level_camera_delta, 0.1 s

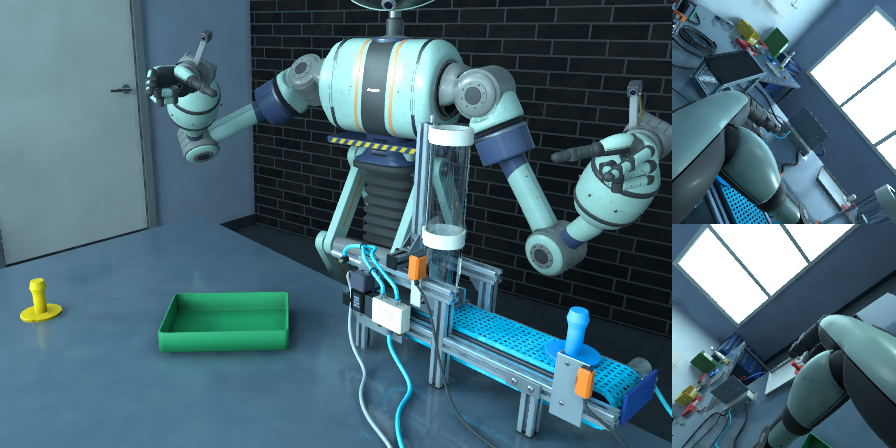R -280 96 1101, 51 25 -82, -84 -5 -54, 71, tips 15 -12 123, 15 104 124, 6 44 75, -10 40 67. L 348 161 810, -96 19 -23, -24 -3 97, 71, tips 15 12 123, 16 -105 124, 6 -44 74, -10 -40 66. Camera 467, 1 30 96, 100 -2 0

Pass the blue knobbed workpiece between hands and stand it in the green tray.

R523485480504493503488t500510501i500490501m500500500r500500499 L505518478499506493488t500490501i500510501m500500500r500500500
